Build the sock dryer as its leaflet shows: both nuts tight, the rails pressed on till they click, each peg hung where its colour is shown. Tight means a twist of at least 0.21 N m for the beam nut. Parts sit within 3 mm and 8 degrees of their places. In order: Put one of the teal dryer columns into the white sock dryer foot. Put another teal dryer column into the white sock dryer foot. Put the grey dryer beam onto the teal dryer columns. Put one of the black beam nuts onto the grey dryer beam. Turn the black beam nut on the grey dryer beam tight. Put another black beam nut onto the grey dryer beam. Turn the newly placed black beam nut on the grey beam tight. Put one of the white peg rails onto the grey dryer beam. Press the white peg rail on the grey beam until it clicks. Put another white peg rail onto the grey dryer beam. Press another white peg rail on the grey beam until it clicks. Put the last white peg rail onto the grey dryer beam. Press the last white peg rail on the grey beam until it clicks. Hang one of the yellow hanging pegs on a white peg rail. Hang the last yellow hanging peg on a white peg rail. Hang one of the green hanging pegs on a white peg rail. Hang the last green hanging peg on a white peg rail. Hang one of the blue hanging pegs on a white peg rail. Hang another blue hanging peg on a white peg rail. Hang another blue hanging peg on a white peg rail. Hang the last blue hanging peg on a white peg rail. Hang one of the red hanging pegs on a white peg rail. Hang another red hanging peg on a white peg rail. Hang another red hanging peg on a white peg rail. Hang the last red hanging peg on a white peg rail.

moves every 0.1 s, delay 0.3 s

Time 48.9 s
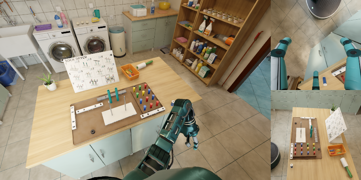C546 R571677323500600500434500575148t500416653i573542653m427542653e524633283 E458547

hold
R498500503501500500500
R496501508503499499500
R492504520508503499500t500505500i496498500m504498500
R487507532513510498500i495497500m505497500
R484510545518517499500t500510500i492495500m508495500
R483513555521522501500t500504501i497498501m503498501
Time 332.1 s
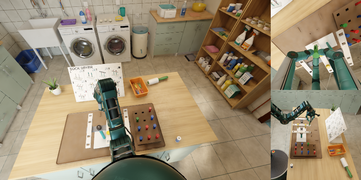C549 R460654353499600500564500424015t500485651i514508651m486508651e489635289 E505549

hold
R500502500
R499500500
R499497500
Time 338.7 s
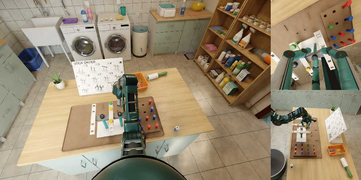C548 R486657364500600500571500430033t500476652i521512653m478512653e502633295 E505549

R526549514
R515553509501499500500
R507551506
R503539503
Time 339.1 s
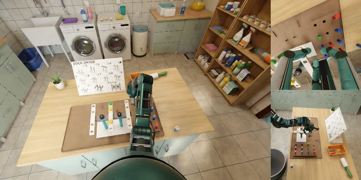C549 R506671373500600499574500433033t500476652i521512653m479512653e511629298 E505549

R501524501
R500511500
hold
hold
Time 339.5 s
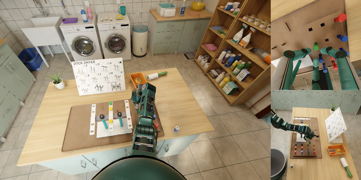C549 R509688375499600499575500434033t500476652i521512653m479512653e513629298 E505549

hold
R499507498
R498514497
R498517497
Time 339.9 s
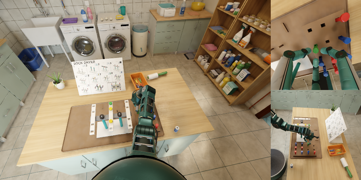C549 R509691375500600500575501434033t500476652i521512653m479512653e513629298 E505549

R499515498t500502500i497498500m503498500
R500510499t500508500i495497500m505497500
R500504500t500504501
Rt500504501i495497500m505497500
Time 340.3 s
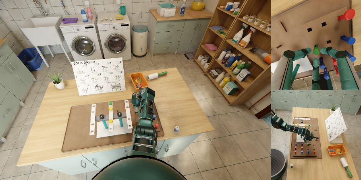C549 R509696374500600500575500434033t500476652i521512653m479512653e512630298 E505549

R500499500t500501499i498499499m502499499
R500493500t500511496i488493494m512493494
R499485500t500518491i478488487m522488487
R500473501t500520489i475486483m525486483
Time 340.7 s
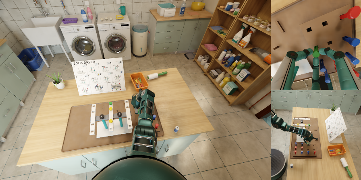C549 R509698374500600500575500434022t500481653i517510653m483510653e512630298 E505549

R500463501t500519490i477487485m523487485
R499452500500501500500t500517491i478488486m522487486
R496446496m521488486
R493443489i479488487m521488487
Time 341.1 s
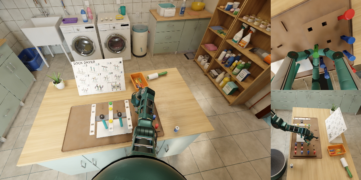C549 R509690374500600501575501434016t500484652i514508652m486508652e512630297 E505549

R490444482499501500500t500516492
R487449474
R483455468499500500500
R475463463i480489488
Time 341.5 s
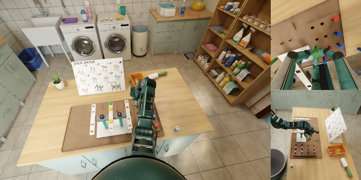C549 R507671372500600501575501433016t500484652i514508652m486508652e511631297 E505549

R468471459
R460482457m520489488
R456492456
R453499456
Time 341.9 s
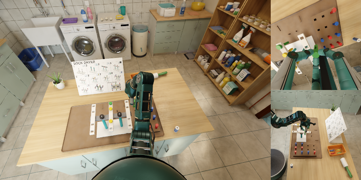C549 R498650358500600502574501433016t500484652i514508652m486508652e507634293 E505549

R455503458499501500500
R461507459
R469510463
R480511474
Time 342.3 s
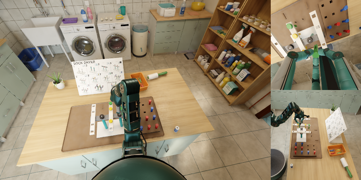C549 R482646342500600501574501433016t500484652i514508652m486508652e500638286 E505549

R490510486499499500500
R496506495
hold
hold
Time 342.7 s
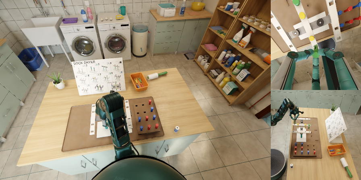C549 R469650327500600501574500432016t500484652i514508652m486508652e494644274 E505549

R500500500
R501500500500500501500
R502501500499500502500
R503503500499501503500
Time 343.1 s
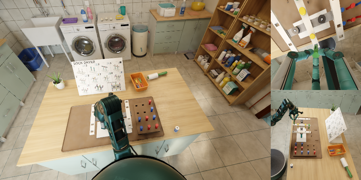C549 R468652326500600500574500433016t500484652i514508652m486508652e494644273 E505549

R502507500499502503500i481490488
R501510500i481490488
R500508500500500500500i481490488
Ri481490488
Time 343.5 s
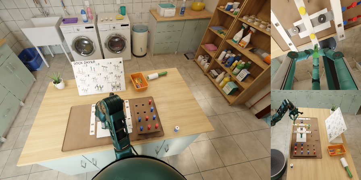C549 R469652326497600499573502432016t500484652i514508652m486508652e496645272 E505549

R500500500
hold
R500501500
R500506500
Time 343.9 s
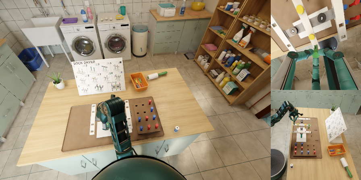C549 R469655326497600499573502432016t500484652i514508651m486508652e496645271 E505549

R500512499
R501521499
R501528499
R501525499
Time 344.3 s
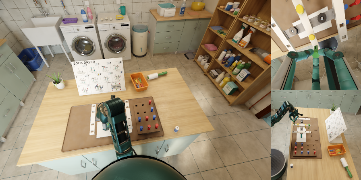C549 R469657326497600499573502432016t500484652i514508651m486508652e497646269 E505549

R501517500t500512494i485492492m515491491
R500509501t500504498i495497497m505497497
R500503501t500499500i501500500m499500500
R500493500t500499500i501501500
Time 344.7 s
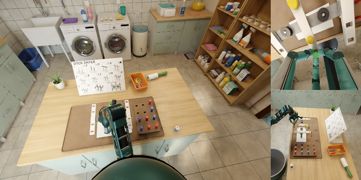C549 R469666325497600499573502432016t500484652i514508651m486508652e499647263 E505549

R503484500
R511476504500501500500m500500499
R522474510500503499500t500497500i503502500m497502500
R539483519t500494500i505503500m495503500
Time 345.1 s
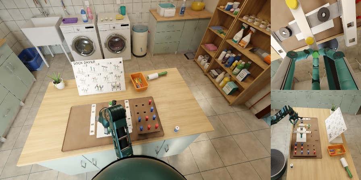C549 R469666326497600499573502432020t500482652i516509652m484509652e499648262 E505549

R552496526500501499500
R558507529
R558513529i502501501
R556517528500501499500
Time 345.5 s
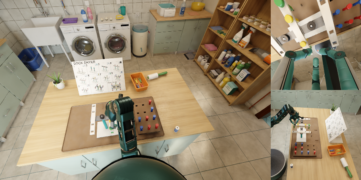C549 R481658331497600499571501430028t500477652i519511652m481511652e500646270 E505549

R554520528
R551524528501500498500
R549528528
R547532526
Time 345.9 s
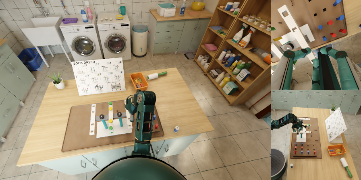C549 R507665344498600499571501429033t500475652i521512653m479512652e511642278 E505549

R546535524
R542538521501501499500
R536538518
R523532513502501499500
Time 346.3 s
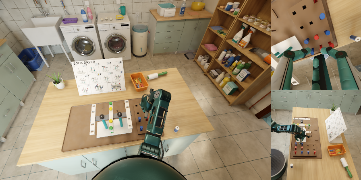C549 R525676354499600499571500429033t500475652i521512653m479512652e517639282 E505549

R511522507502501499500
R503512503501501499500
hold
hold
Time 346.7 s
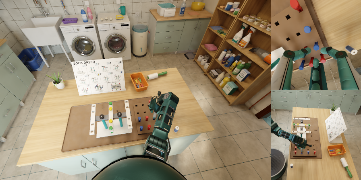C549 R539691361499600500570501428033t500475652i521512653m479512652e524635288 E505549

hold
R498506499
R497511499
R497515499
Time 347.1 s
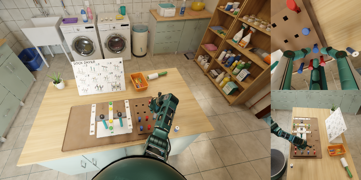C549 R539692361500600501569501428033t500475652i521512653m479512652e524634288 E505549

R499514500t500503500i497498500m502499500
R500509500t500505500i495497500m507496500
R501503501t500505500m508495500
Rt500505500i495497500m504498500
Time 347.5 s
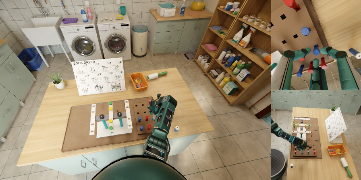C549 R538697361500600500569501428032t500476652i521512653m479512652e524635288 E505549

R500499500t500505500i495497500m504498500
R499493499t500503498i495497497m504497498
R499487499t500511494i485491490m516491491
R499482499500501500500t500518490i477487484m524486484
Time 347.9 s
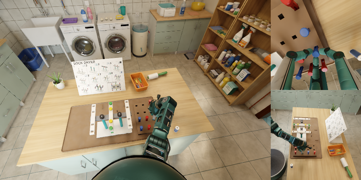C549 R538698361500600500569501428020t500481653i516509653m485509652e524635288 E505549

R499478499500503500500t500517491m522487485
R494469497500504500500t500513494i483491491m517490490
R487461495499503500500i483490490
R480455493t500514493i481489489m519489488
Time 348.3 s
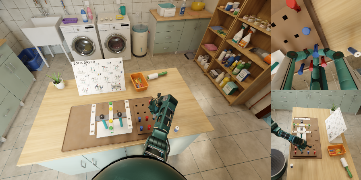C549 R538692361500600501568501427016t500483651i514508651m487508652e524635287 E505549

R476452491t500516492i479488487m521488486
R471452488500499500500t500518491i477487485m523486484
R466454485t500519490i476486484m524486483
R462459482499499500500
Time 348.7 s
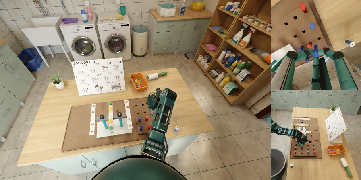C549 R532676358500600501566501425016t500483651i514508652m487508652e521637286 E505549

R460462480
R456466479
R453472479499499501500
R454486479
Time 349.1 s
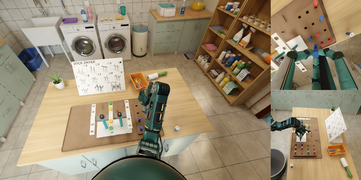C549 R516655351500600501567501426016t500483651i514508651m487508651e515638286 E505549

R461500479499499500500
R474508484499498500500
R486509491t500513493i483491490m517489489
R495507497t500512494i484491491m517490490
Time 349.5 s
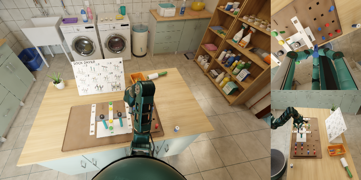C549 R499648343500600501567501426016t500483651i514508651m487508651e509638286 E505549

R499503500500499501500
Ri483491490
hold
hold
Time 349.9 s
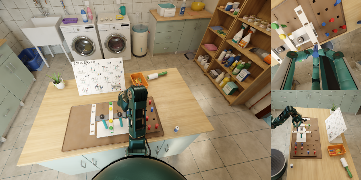C549 R494651340500600500569500427016t500483651i514508652m487508651e505641281 E505549

R502501499499498502500
R504502498498497503500
R504503499
R502505500499499501500
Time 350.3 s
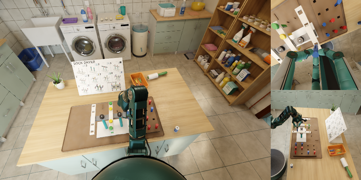C549 R494651340499600500570501428016t500483652i514508652m487508652e506641281 E505549

R500507500
R499508499
R499506499t500513494m517489489
Rt500514493i482490490m519488488
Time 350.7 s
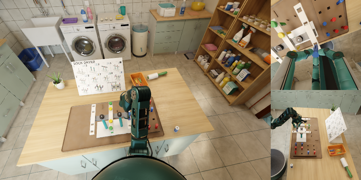C549 R495653339496600498571501430016t500483652i514508652m487508652e506641281 E505549

Rt500517491i480488487m521487485
Rt500519490i477487485m524485483
Rt500520489i476486484m525485482
R499501500i475486484m525484482
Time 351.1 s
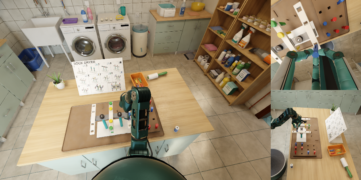C548 R495654340496600499571502430016t500483651i514508651m487508651e506642281 E505549

R500498499m525484482
R500496500m525484482
R500494501t500515492i482490489m519488487
R500495501t500514493i483490490m518488489
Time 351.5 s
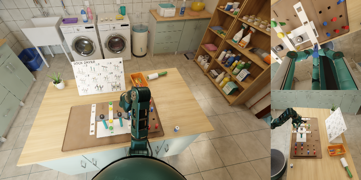C549 R495654339496600498571501430015t500483651i514508651m487507651e506642280 E505549

Rm517488489
Rm518488488
Rm518488488
R500500500m518488488
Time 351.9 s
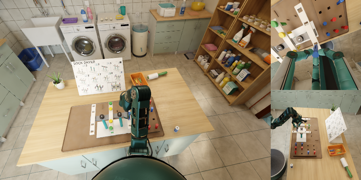C549 R495652339496600498571501430016t500483651i514508652m487508651e506641281 E505549

R500500499m518488488
R500502499m518488488
R500506499m518488488
R500508500m518488488
R499506500m518488488
Ri484491491m517488489
R500503500t500516492i481489488m520486486
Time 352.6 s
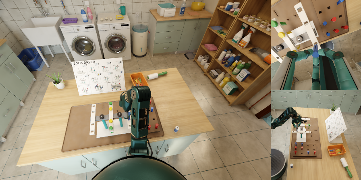C549 R495653339496600498571501430016t500483651i514508652m487508651e506642280 E505549

Rt500518490i478488486m523485484
R500504500t500520489i476486484m525484482
R500509499m525484481
R501516499m525484481
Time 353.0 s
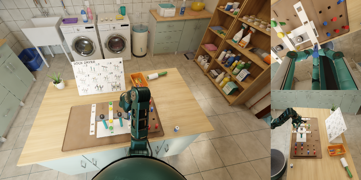C549 R494654339496600499571502430016t500483651i514508651m487508651e506642280 E505549

R501528499i474485482m525485482
R500539500t500522488i473485481m527485481
R499533502i480489485
R499523499t500514493i492495495m517490489
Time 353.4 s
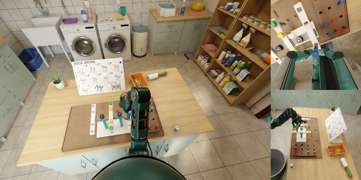C548 R494654340496600500571502430015t500483651i514508651m487507650e506642280 E505549

R498517500t500504498i499500500m507496497
Rt500499500i504502501m501500500
R498499501t500498500i504502501m499500500
R499489502t500501500i502501501m501499500
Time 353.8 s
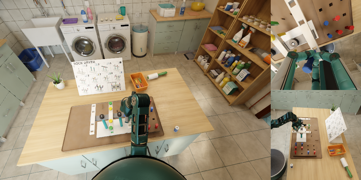C548 R494666339496600499571502430000t500487649i501500644m491505648e505645273 E505549

R505479507500503500500t500501500i502501501m501499500
R514476513500507499500t500497500i504502501m498501500
R526483522501508499500t500492501i510506504m493504501
R536496531501508499500t500490501i513507505m490506502
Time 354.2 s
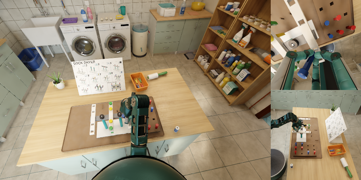C549 R494665339496600498571501430005t500484650i504502645m489506649e506644273 E505549

R540510539500507499500t500494502i512507505
R540519542500506499500t500498501i508505503m495503502
R540526541501505499500i505503502
R539530539502505498500
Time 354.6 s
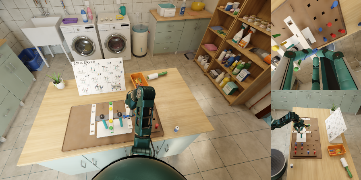C549 R504659348497600499564501423020t500477651i512507648m484509650e510640282 E505549

R536536535502505498500i502501501
R533540531502505499500
R530542527501506499500
R526541524501506499500
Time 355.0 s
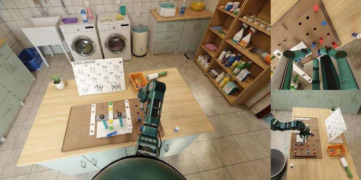C549 R523670366499600499556500417032t500475652i520512652m479512652e518633293 E505549

R517533515502504499500
R508522507502503499500
R502511502
hold
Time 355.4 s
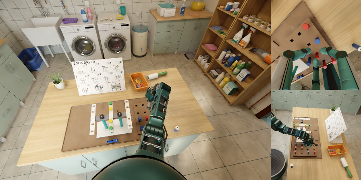C549 R534687377499600499550499413032t500475652i521512652m479512652e523625300 E505549

hold
R500501500
hold
hold
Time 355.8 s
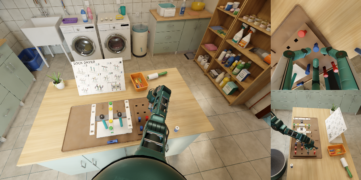C549 R536691378500600500548500412032t500475652i521512652m479512652e523625301 E505549

R501506501
R501512501
R501514501
R500513500t500502500i498499500m502499500
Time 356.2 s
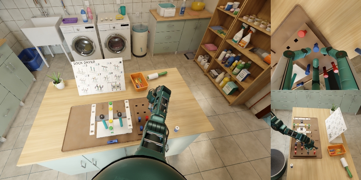C549 R536692378500600500548500412032t500475652i521512652m479512652e523625301 E505549

R500509500t500508500i493496500m507496500
R500504501t500502499i497498499m503498499
Rt500510496i487492494m513493494
R500498500t500503500i497499500m502499500
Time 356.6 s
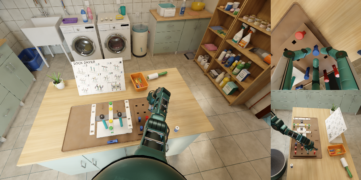C549 R536697378500600500548500412032t500476652i521512652m479512652e524623302 E505549

R499492499t500498501i502501501m498501501
R499484500t500506497i491495495m509495495
R496477501t500516491i479488486m521488486
R492471499500501500500t500523488i472484480m528484480
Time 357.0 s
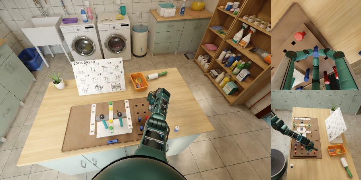C549 R536698379500600500548500412018t500482651i514508651m485508651e524623303 E505549

R484462495t500493504i508505506m492505506
R477452492t500493506i507504507m493504507
R471446489t500499501i498499500m502499500
R467443487t500498502i503502502m497502502
